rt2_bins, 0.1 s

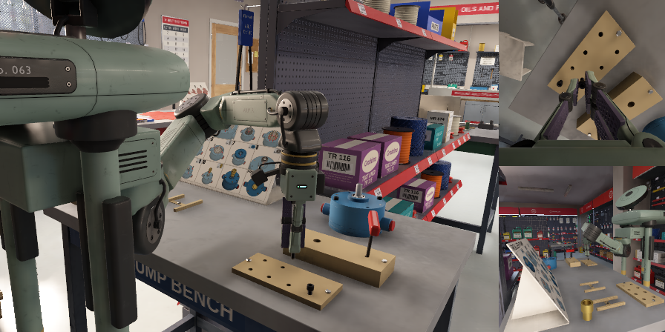R 435 -224 90, 0 -1 -100, 76 65 0, 10. Base. Camera -161 -561 399, 78 58 -24, 61 -79 3

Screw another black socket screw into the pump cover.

0 135 129 131 128 128 142 254 128 128 128
